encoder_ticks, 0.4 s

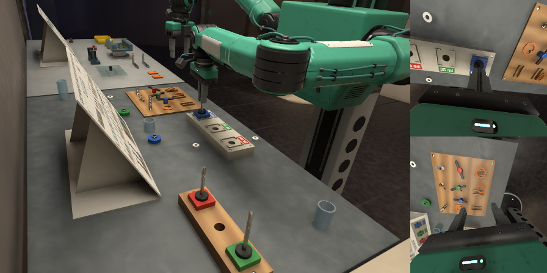R joints -1 116 1 127 -69 74 -71, 403 -422 185, 0 0 -100, -96 -28 0, 60. L joints 90 0 -91 98 -87 84 -83, 431 -156 94, -7 -7 -100, 0 -100 7, 7. Torso joints 580. Base. Camera 888 659 453, -45 -76 -48, -88 47 7
2032,3367,2065,3495,1262,2894,1235,60,3072,2049,1009,3158,1059,3006,1106,7,580,0,0,2048

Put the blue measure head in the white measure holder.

2029,3368,2068,3494,1263,2894,1235,60,3082,2035,995,3159,1042,3015,1121,0,580,0,0,2048
